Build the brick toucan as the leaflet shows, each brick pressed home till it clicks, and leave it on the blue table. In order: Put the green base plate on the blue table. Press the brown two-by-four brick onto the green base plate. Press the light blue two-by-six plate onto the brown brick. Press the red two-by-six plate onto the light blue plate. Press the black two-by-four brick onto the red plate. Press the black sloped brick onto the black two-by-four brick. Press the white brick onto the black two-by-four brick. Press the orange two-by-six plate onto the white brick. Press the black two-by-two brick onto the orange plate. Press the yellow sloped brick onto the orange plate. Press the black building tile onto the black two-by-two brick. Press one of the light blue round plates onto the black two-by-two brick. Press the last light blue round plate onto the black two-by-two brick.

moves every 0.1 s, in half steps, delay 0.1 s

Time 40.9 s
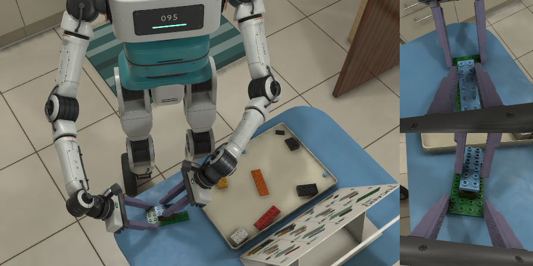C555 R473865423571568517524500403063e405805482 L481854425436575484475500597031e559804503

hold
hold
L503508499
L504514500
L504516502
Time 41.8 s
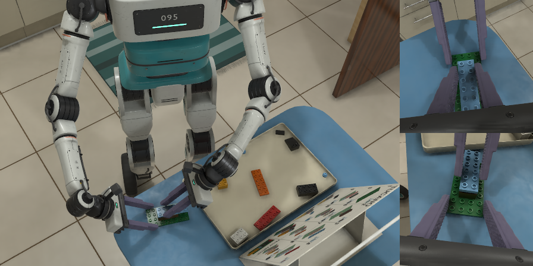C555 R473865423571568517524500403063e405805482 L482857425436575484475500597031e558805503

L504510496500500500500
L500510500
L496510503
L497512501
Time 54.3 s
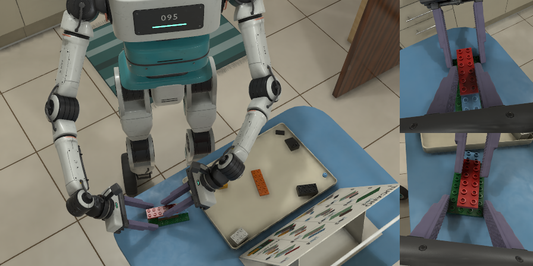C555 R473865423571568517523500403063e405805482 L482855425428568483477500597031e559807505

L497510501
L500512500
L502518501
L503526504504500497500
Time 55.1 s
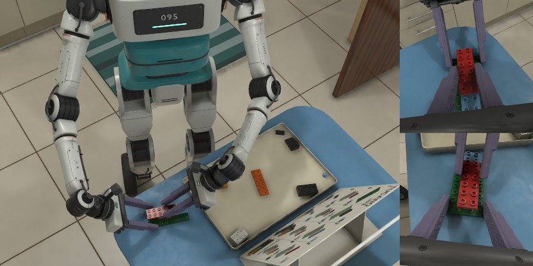C555 R473865423571568517524500403063e405805482 L482856425428567482477501597031e559807506

L510550512506500492500
L510550512
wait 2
L506526505505500494500
L502506501504500497515
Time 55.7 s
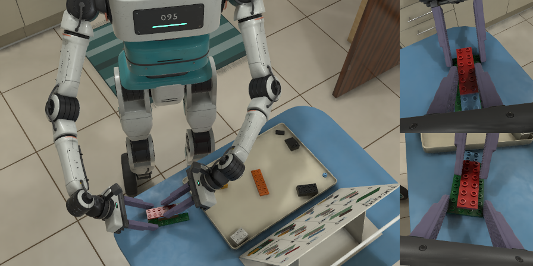C555 R473865423571568517524500403063e405805482 L482856425428567482477501597031e560808506

L500502500501500498514
L500500500
hold
hold
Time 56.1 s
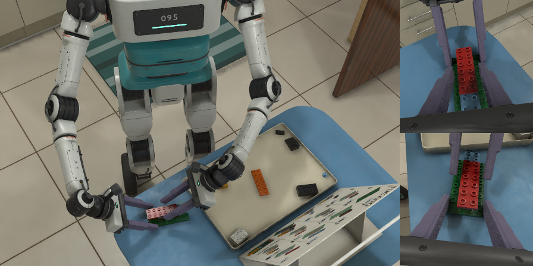C555 R473865423571568517524500403063e405805482 L482856425428567482477501597045e560808506

hold
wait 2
L503500499
L513490502
L528476503500500500496
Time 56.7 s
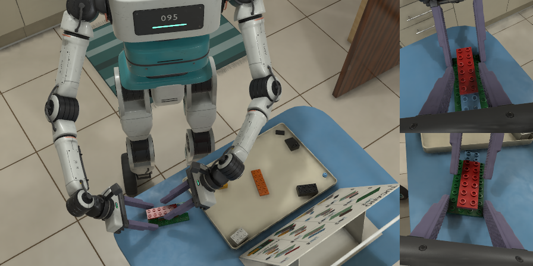C555 R473865423571568517524500403063e405805482 L482856425428568482477500597045e560807506

L553468498502494501500
L573468488502486501500
L571476484500476500506e544504529
L558486482500466500500
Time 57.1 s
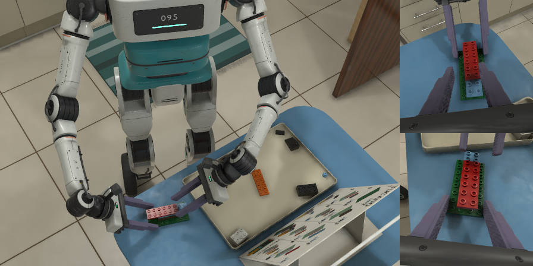C555 R473865423571568517524500403063e405805482 L495849424430568477469500595041e570807510

L548494481500462500500
L543496481500462500500
L540496482500464500500
L541498481500464500500
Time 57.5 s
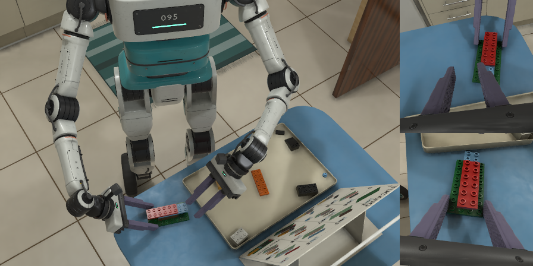C555 R473865423571568517524500403063e405805482 L504847420438568461447500585041e576808516

L541498481500462500500
L542498483500462500500
L542498483500462500500
L543500481500462500500
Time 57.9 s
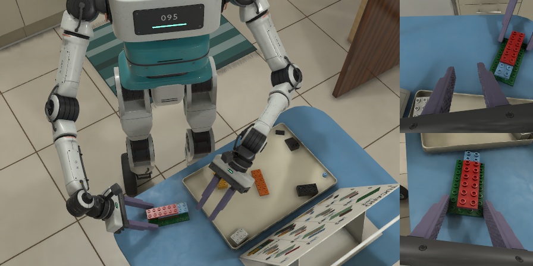C555 R473865423571568517524500403063e405805482 L514846417451568445425500566041e579810521

L541498481500462500500
L542498483500462500500
L543498486501462498500
L542500488501462498500
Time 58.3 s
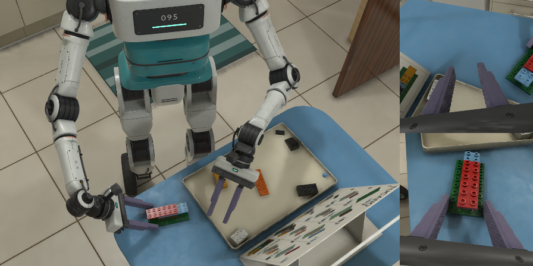C555 R473865423571568517524500403063e405805482 L523846413469568433409500542041e577813524

L544500489500462500500
L544500493500464500500
L542498497500464500500e513488488
L541500498500464500500e561438464
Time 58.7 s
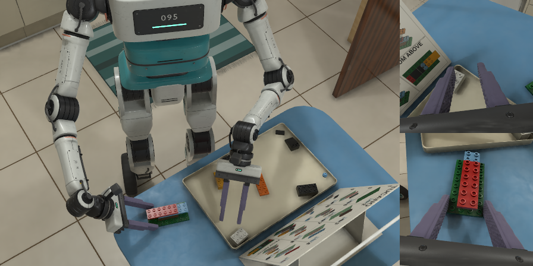C555 R473865423571568517524500403063e405805482 L533845411489568427401500515041e573817525

L545502500500464500500e577404449
L548506507502462501500e558404448
L548506511504462502500e531424457
L547504513502462501500e513446466
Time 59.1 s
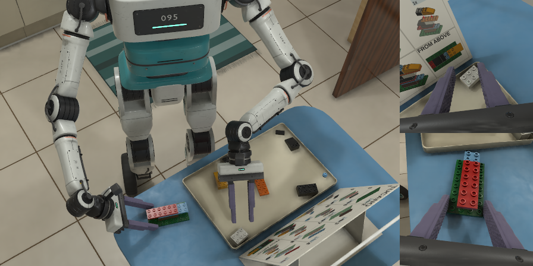C555 R473865423571568517524500403063e405805482 L542845411510567427401500487041e586800516

L545504514502462501500e500464473
L543504517502462501500e491480478
L539504520502462501500e488490480
L537504523502462501500e486496484
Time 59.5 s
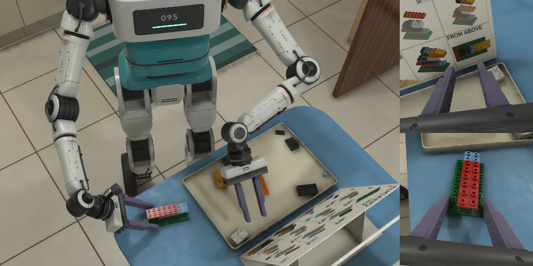C555 R473865423571568517524500403063e405805482 L553846415532568434410500456041e586791509

L537506525503462499500e485490481
L536506527501462498500e487480478
L536506527500462500500e488474476
L537504528500462500500e488472476
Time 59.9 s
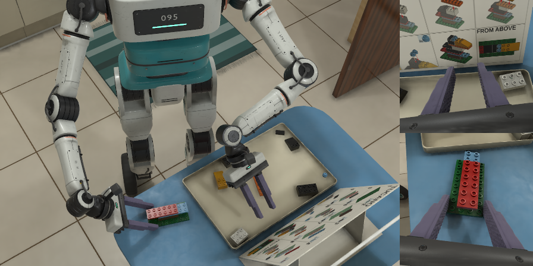C555 R473865423571568517524500403063e405805482 L560847420548568445424500435041e584789506

L535504529502462501500e488472476
L533506528502462501500e485474477
L535504529502462501500e485474477
L535504529502464501500e488474480
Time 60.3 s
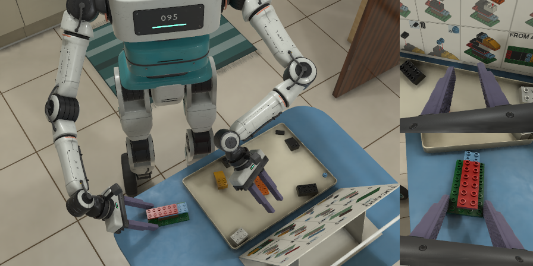C555 R473865423571568517524500403063e405805482 L568848426561568461446500416041e581783501

L535506529501464498500e485474481
L535506529500462500500e484480483
L532504530500462500500e485484486
L532504530502462501500e488490489
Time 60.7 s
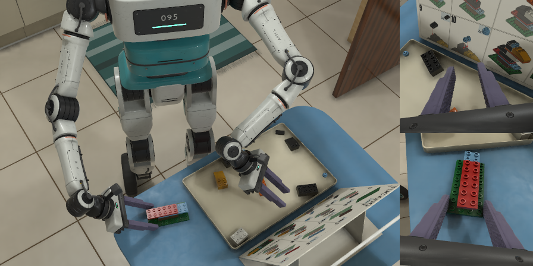C555 R473865423571568517524500403063e405805482 L576849433570568479472500404041e579778497

L535504529502462501500e491500495
L537506530500462500500e494506499
L540506536500464500500
L544508540500468500500
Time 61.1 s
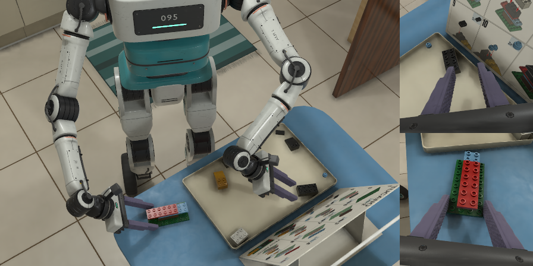C555 R473865423571568517524500403063e405805482 L584850439573569500501500400041e576777496

L545506536500478500500
L536504527500488500500
L519502516
hold
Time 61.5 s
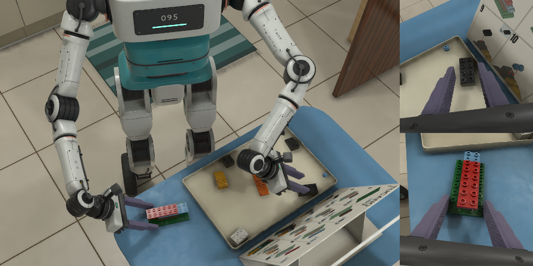C555 R473865423571568517524500403063e405805482 L593851447571569513519500402041e581778498

hold
hold
L505506498500502504500
L512510499499502511500
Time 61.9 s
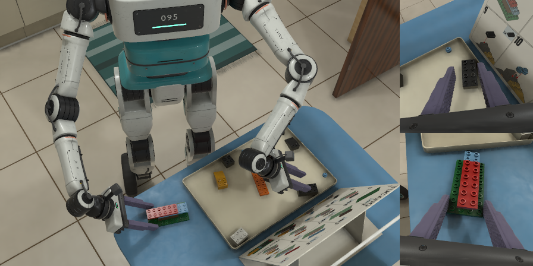C555 R473865423571568517524500403063e405805482 L593851448571569513518500402041e581778499

L516516499498504517500
L517520497496506521500
L518526500497504519500
L518530500499504515500
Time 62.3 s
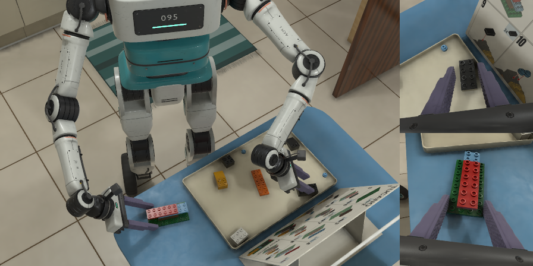C555 R473865423571568517524500403063e405805482 L598855448561579509515500401041e589777504

L512530499
L504524500501500503460
L501514498
hold
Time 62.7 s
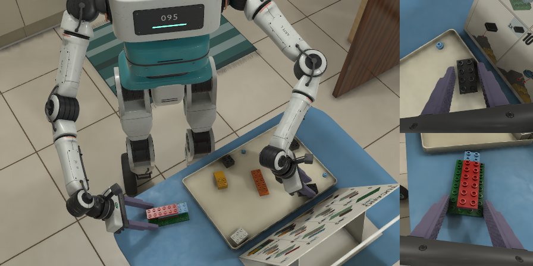C555 R473865423571568517524500403063e405805482 L599860448558581509514501401041e589779505

hold
hold
hold
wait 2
L500484500498500499500
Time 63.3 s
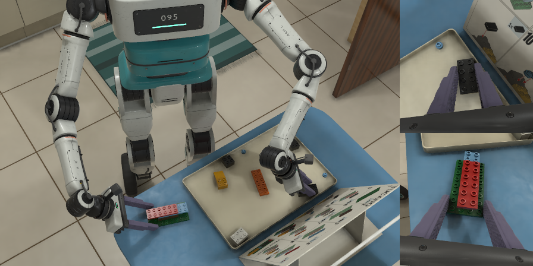C555 R473865423571568517524500403063e405805482 L599861448558581509514501401030e589779505

L494468499498502499500
L469458495498508499500
L443460489500516500500
L438472484500526500500
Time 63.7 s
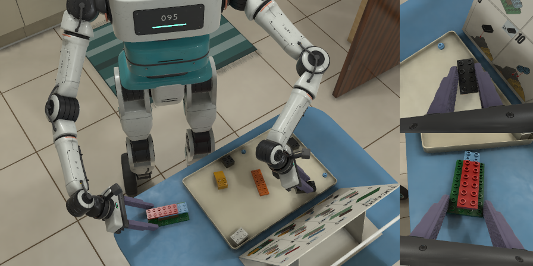C555 R473865423571568517524500403063e405805482 L595853447559581505510499400030e591777506

L446486486500534500500
L454494488500536500500
L457496487502536501500
L457498487502538501500
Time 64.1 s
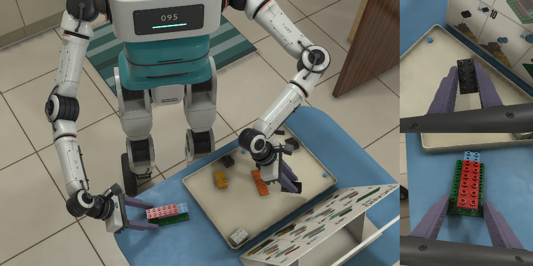C555 R473865423571568517524500403063e405805482 L583850444558581490484499401030e591775505

L458498490500538500500
L458498490500536500500
L457498487500536500500
L457498487500536500500
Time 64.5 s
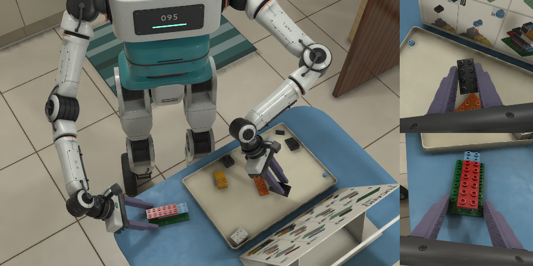C555 R473865423571568517524500403063e405805482 L573850442553581474457500410030e592774506

L458498490500536500500e507490504
L456498489500536500500e504486500
L456500489502536501500
L456498489501538503500
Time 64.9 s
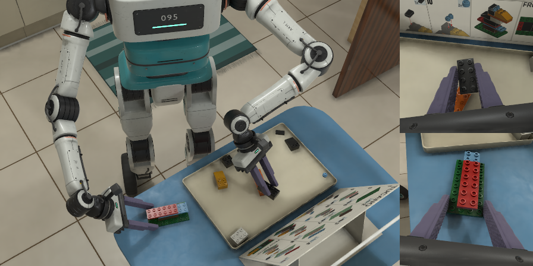C555 R473865423571568517524500403063e405805482 L564849439545580461434500425030e593772506

L458498490499538502500
L458498490500536500500
L456498489500536500500
L454498490500538500500
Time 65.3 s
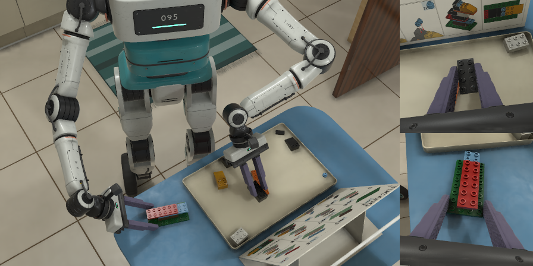C555 R473865423571568517524500403063e405805482 L554848437532581450415500447030e594771507

L455498491500538500500
L455498491500536500500
L456498489499536502500e504490502
L455498491499536502500e503484499
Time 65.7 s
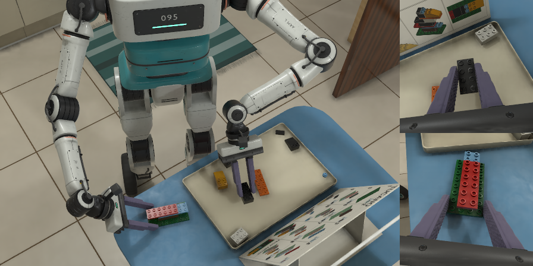C555 R473865423571568517524500403063e405805482 L543848435514580442403500476030e595769508

L457500492500538500500e504490502
L455498491500538500500e502492501
L455498491502536501500
L454498493502536501500
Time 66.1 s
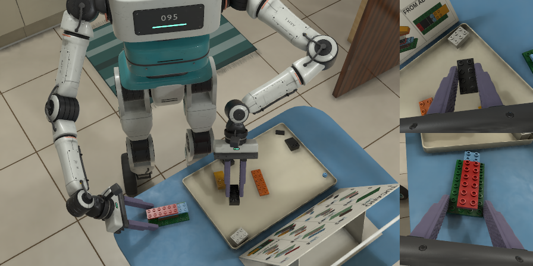C555 R473865423571568517524500403063e405805482 L535847433500580441400500501030e596767508

L454498493500538500500
L457498492499538502500
L457498492499536502500
L456498493500536500500e488478485
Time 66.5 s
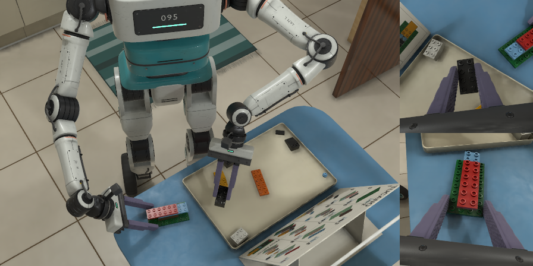C555 R473865423571568517524500403063e405805482 L525847432483581443404500529030e595765507

L456498493500536500500
L456498493500536500500
L456498493502536501500
L454496493502538501500
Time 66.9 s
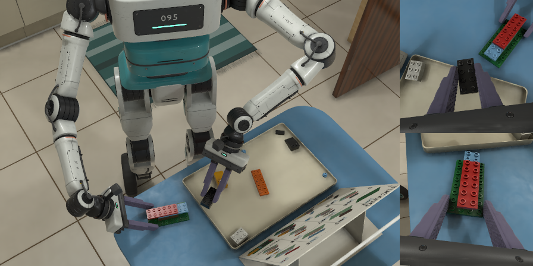C555 R473865423571568517524500403063e405805482 L515847430468581450416500554030e592761504

L456498493500538500500
L458498494498536499500
L458498494498536499500
L456500493500538500500
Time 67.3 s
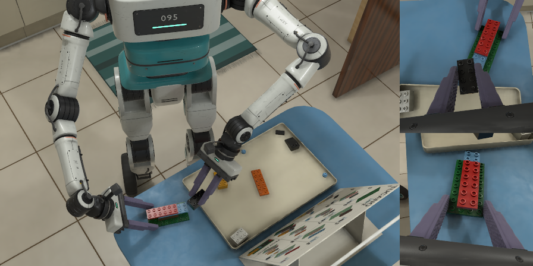C555 R473865423571568517524500403063e405805482 L505846429456581461434501575030e586756499

L456500493500538500500
L455500495500538500500
L453500496500536500500
L444504492498534499500
